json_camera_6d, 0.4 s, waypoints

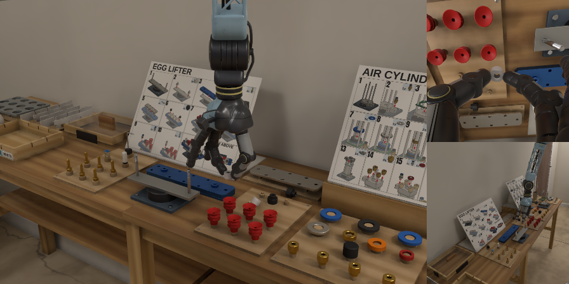R 36 62 1159, 1 93 37, -73 -25 64, 17, tips 0 -22 176, 30 98 175, 0 18 178, -30 98 175. Base. Camera 1381, -1 -93 -36
{"arm": {"position": [0.036, 0.062, 1.159], "rotation": [-0.687, 0.270, -0.675, -0.727, -0.248, 0.641], "gripper": 0.017, "thumb": [0.000, -0.022, 0.176], "index": [0.030, 0.098, 0.175], "middle": [0.000, 0.018, 0.178], "ring": [-0.030, 0.098, 0.175]}, "base": [0.000, 0.000, 0.000]}

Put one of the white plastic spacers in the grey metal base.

{"arm": {"position": [-0.016, 0.036, 1.163], "rotation": [-0.687, 0.266, -0.677, -0.727, -0.248, 0.640], "gripper": 0.003, "thumb": [0.000, -0.017, 0.174], "index": [0.030, 0.095, 0.176], "middle": [0.000, 0.010, 0.175], "ring": [-0.030, 0.095, 0.176]}, "base": [0.000, 0.000, 0.001]}
